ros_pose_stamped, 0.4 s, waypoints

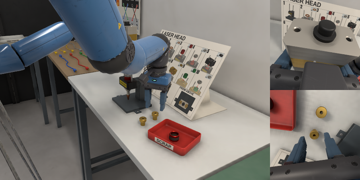R 550 24 59, -1 0 -100, -45 89 0, 45. L 568 183 249, 90 -16 -41, -17 -98 0, 84. Base. Camera 15 -511 453, 58 71 -40, 77 -63 0
right_pose: {position: {x: 0.5503, y: 0.0239, z: 0.0591}, orientation: {x: 0.233, y: -0.972, z: 0.000, w: 0.003}}
right_gripper: {position: 0.0450}
left_pose: {position: {x: 0.5685, y: 0.1829, z: 0.2489}, orientation: {x: 0.836, y: -0.073, z: 0.542, w: 0.048}}
left_gripper: {position: 0.0844}
base: {forward: 0.0000, left: 0.0000, turn_left: 0.000}

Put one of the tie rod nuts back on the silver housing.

right_pose: {position: {x: 0.5491, y: 0.0222, z: 0.0599}, orientation: {x: 0.233, y: -0.973, z: -0.001, w: 0.002}}
left_pose: {position: {x: 0.5666, y: 0.1804, z: 0.2518}, orientation: {x: 0.836, y: -0.073, z: 0.542, w: 0.048}}
left_gripper: {position: 0.0750}
